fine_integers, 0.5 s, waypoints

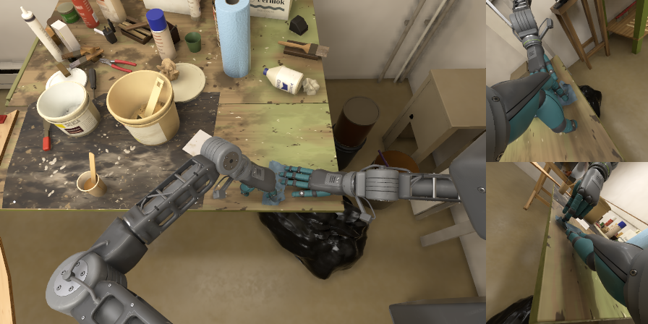R 434 -1 767, 17 15 -97, 44 87 21, 29, tips 55 104 74, 27 143 97, 5 154 101, -18 145 98. L 432 163 818, 3 10 -99, 18 98 10, 30, tips 15 -16 124, 15 -78 125, 7 -44 75, -10 -40 66. Base. Camera 145 215 1587, 46 -3 -89, -13 -99 -4
43423,-121,76660,7040,29103,2781,2929,5547,10423,7395,2667,14327,9712,456,15379,10139,-1795,14485,9760,43167,16320,81774,2827,31006,1555,3003,1468,-1576,12382,1527,-7796,12508,651,-4363,7458,-1002,-4025,6645,0,0,0

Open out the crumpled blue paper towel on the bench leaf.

43504,376,78092,7182,29421,1475,1256,5574,10469,7425,2931,13048,10819,377,13289,11982,-1789,14481,9766,42946,16349,81336,2792,31024,1706,2947,1480,-1581,12382,1512,-7697,12491,645,-4328,7406,-1002,-4027,6671,-3,6,-1
